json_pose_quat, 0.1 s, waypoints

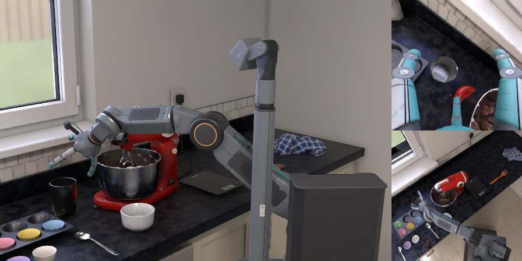R 382 734 205, 48 61 -63, 79 -62 0, 142, tips 0 -82 147, 71 41 147, -71 41 147. Camera -1340 380 773, 96 -3 -26, -3 -100 1
{"arm": {"position": [0.382, 0.734, 0.205], "rotation": [0.188, -0.813, -0.394, -0.387], "gripper": 0.142, "thumb": [0.000, -0.082, 0.147], "index": [0.071, 0.041, 0.147], "middle": [-0.071, 0.041, 0.147]}}

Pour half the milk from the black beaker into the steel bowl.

{"arm": {"position": [0.382, 0.735, 0.171]}}
